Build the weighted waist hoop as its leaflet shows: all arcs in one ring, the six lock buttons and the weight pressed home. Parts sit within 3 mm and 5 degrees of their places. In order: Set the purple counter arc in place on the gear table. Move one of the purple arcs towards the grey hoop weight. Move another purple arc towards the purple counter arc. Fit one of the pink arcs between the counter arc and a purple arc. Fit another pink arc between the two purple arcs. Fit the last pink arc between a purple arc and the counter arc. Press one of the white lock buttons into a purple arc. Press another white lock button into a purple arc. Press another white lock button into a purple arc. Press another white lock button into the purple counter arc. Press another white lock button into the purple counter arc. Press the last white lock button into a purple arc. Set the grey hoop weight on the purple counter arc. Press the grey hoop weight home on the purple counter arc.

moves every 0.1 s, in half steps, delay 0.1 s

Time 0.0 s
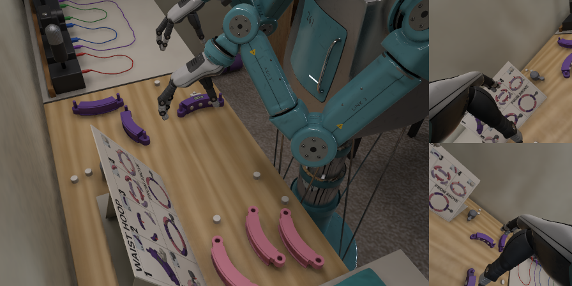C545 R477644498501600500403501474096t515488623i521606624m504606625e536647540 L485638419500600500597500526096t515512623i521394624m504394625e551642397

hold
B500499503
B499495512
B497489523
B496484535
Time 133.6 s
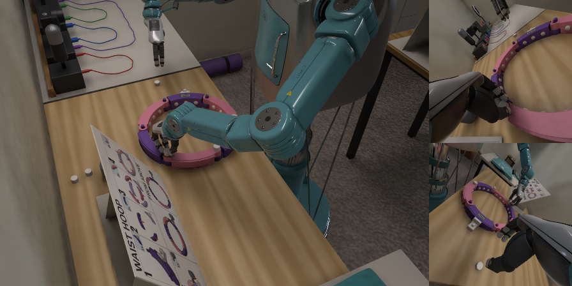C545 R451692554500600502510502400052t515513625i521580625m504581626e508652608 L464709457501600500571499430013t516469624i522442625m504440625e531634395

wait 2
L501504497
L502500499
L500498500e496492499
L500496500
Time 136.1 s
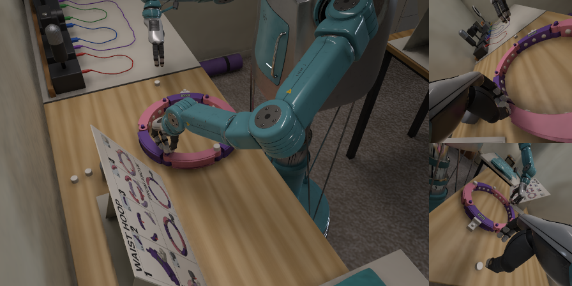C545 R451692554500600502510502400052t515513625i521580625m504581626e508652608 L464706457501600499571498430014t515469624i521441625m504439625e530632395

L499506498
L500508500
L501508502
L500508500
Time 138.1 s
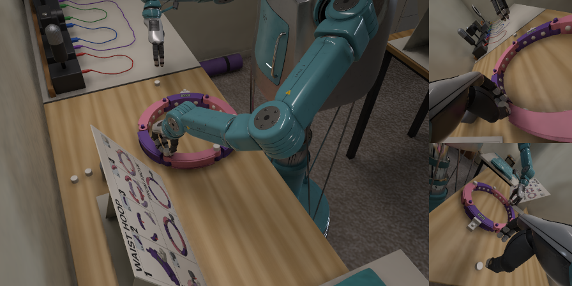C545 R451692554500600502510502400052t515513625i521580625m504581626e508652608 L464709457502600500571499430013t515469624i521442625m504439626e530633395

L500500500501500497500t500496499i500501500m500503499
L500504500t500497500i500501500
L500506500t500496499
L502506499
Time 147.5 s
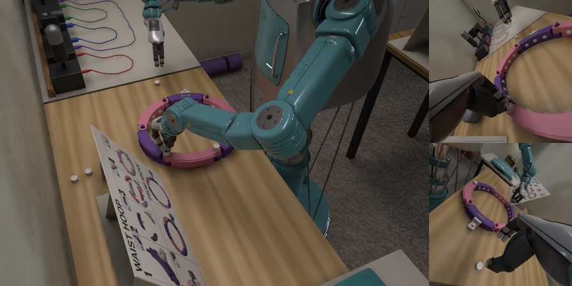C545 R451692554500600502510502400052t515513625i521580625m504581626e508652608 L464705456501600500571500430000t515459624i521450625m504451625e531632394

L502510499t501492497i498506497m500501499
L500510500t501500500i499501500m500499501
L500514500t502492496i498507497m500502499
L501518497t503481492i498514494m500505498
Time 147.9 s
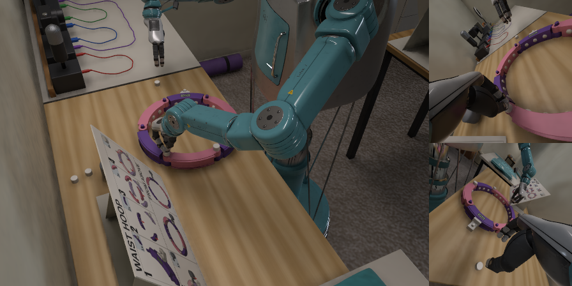C545 R451692554500600502510502400052t515513625i521580625m504581626e508652608 L464706457500600501571500430000t514457623i521450625m504451624e531632394

L504520499t504477489i498517491m501507496
L504522499i498516492
L503522497
L505524496
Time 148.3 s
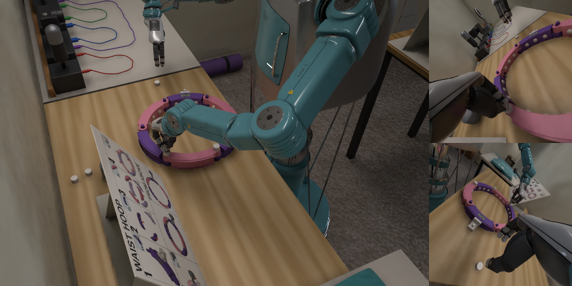C545 R451692554500600502510502400052t515513625i521580625m504581626e508652608 L464706457500600501571501430000t514457623i520451625m505453624e531633395

hold
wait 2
L505514496
L505506496
L505502496
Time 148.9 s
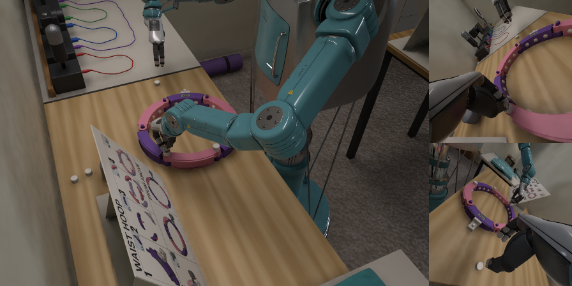C545 R451692554500600502510502400052t515513625i521580625m504581626e508652608 L464706457500600501571501430000t515457623i521451625m506453624e531633394

L505498496e499490496
L504496499
hold
hold
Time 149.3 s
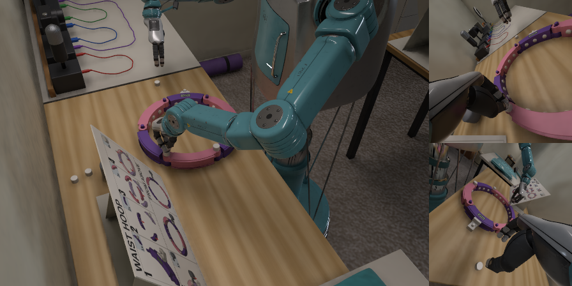C545 R451692554500600502510502400052t515513625i521580625m504581626e508652608 L464705456501600500571500430000t515457623i521451625m506453624e531631394

hold
Lt503482492i498513494m499504498
Lt501496498i500499499m499494500
Lt500513501i501485501m498482502
Lt500520501i502482501
Lt500519502i501483501m499484502
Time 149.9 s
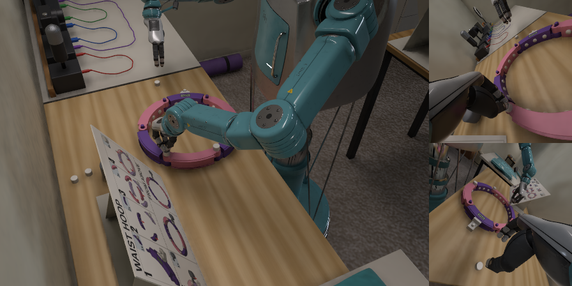C545 R451692554500600502510502400052t515513625i521580625m504581626e508652608 L464705456501600500571500430000t514457622i521447625m504447624e531631394

Lt500511501i500491500m500492500
hold
hold
hold
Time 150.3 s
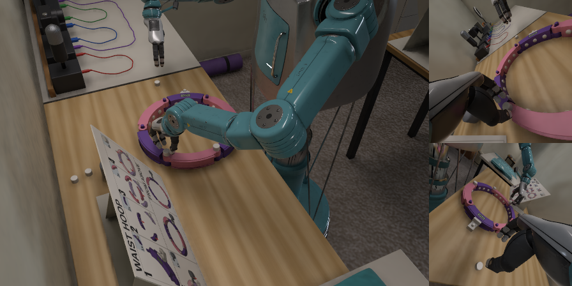C545 R451692554500600502510502400052t515513625i521580625m504581626e508652608 L464705456501600500571500430030t514476624i522431626m504431625e531631394

Lt501499500i500501500
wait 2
L500508500
L500516500
L501518502
L501514502
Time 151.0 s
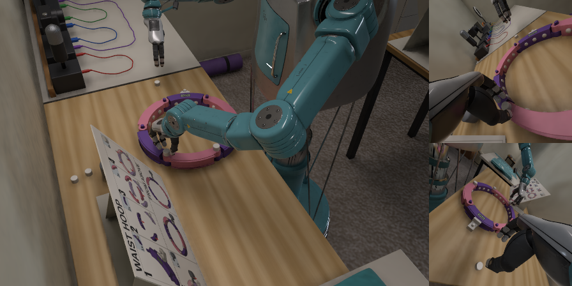C545 R451692554500600502510502400052t515513625i521580625m504581626e508652608 L464707456501600500571500430029t515475624i522432626m504431625e531632394

L500510500
L499506498
hold
hold
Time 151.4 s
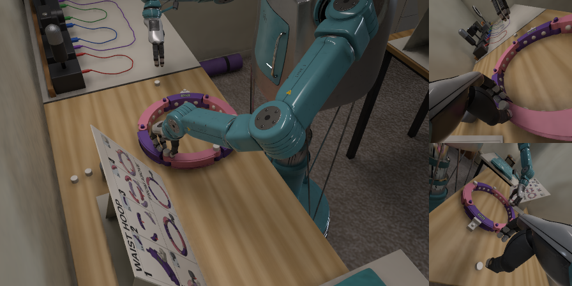C545 R451692554500600502510502400052t515513625i521580625m504581626e508652608 L464709456501600500571500430029t515475624i522432626m504431625e531633395

hold
Lt500496500i500506500m500505500
hold
Lt500496500i500507500m500505500
Lt500496500m500505500
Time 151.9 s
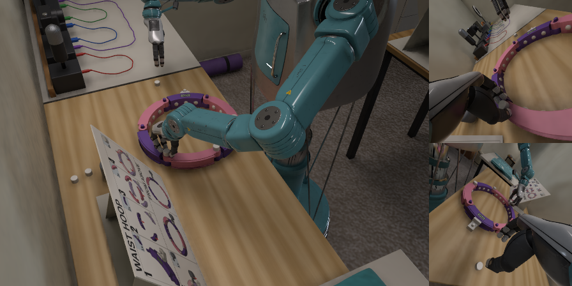C545 R451692554500600502510502400052t515513625i521580625m504581626e508652608 L464709456501600500571500430021t515472624i522436626m504435625e531633395

Lt500496500
Lt500496500
Lt500496499i499506498m500502499
Lt501491497i499510497m501503498
Lt501488496i499511496m501504497
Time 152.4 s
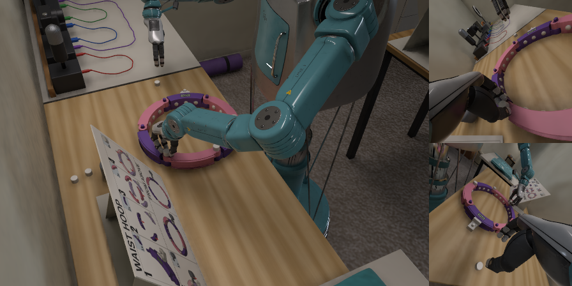C545 R451692554500600502510502400052t515513625i521580625m504581626e508652608 L464709456501600500571500430016t515470625i521439626m504438626e531633395

Lt500492498i500507498m500502499
Lt500492498m500503499
Lt500490497i499507498
hold
Lt501489497m500505499
L500498500
L500496500t501491498
L500496500i500506498m501504498
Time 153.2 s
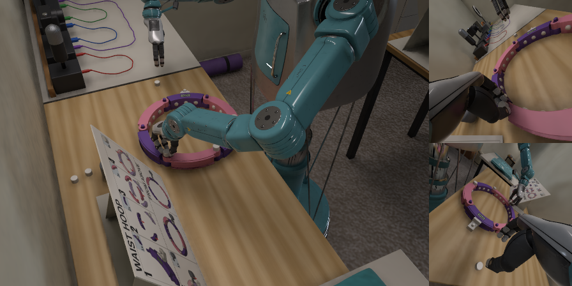C545 R451692554500600502510502400052t515513625i521580625m504581626e508652608 L464709456501600500571500430013t515469624i521441625m504439626e531633395

L500496500t500492498i500505498
L503496501t500494498i500504499m501503499
Li499503499
Lm500503499
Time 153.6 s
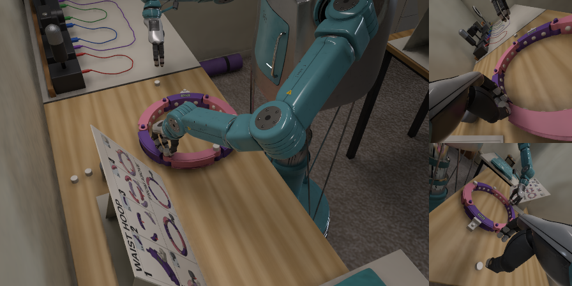C545 R451692554500600502510502400052t515513625i521580625m504581626e508652608 L465708456501600500571500430014t515469624i522441625m504438626e531633395

Lt500494499
Li500505499
Lt501493498
hold
L503500501t500495499i499503499
L503500503t500496499
L503500503
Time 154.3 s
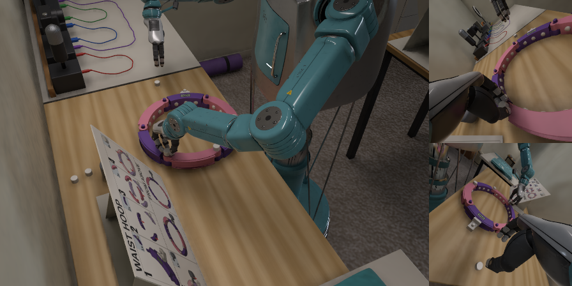C545 R451692554500600502510502400052t515513625i521580625m504581626e508652608 L465709457501600500571500430014t515469624i521441626m504438626e531633395

L501500504m500502499
L501502504i500502499
L501504502
hold
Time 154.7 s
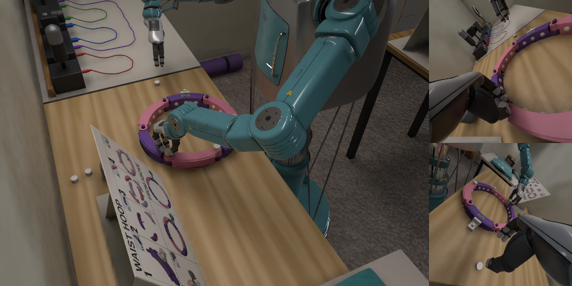C545 R451692554500600502510502400052t515513625i521580625m504581626e508652608 L465709457501600500571500430015t515470624i521441626m504439625e531633395

Lt500494498i500503499
Lt500492498i500504499m500503499
Li500505499
Lt500491498
Lt500493499i499504499
Lt500498500i500501500m500501500
Lt500501500i500499500m500499500
Lt500502500i500498500m500498500
Li500497500m500498500
Lt500502500i500497500m500497500
Lt500505500i500493500m500494500
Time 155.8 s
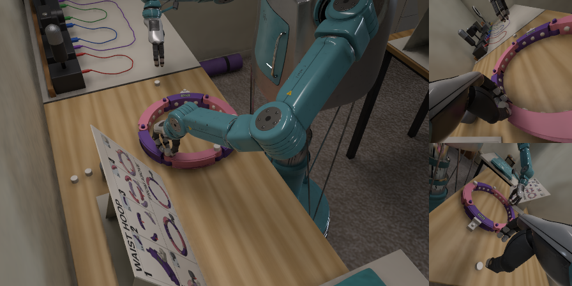C545 R451692554500600502510502400052t515513625i521580625m504581626e508652608 L465709457501600500571500430018t515471624i521440626m503437626e531633395

Lt500507500i500491500m501493500
Lt500504500
hold
hold
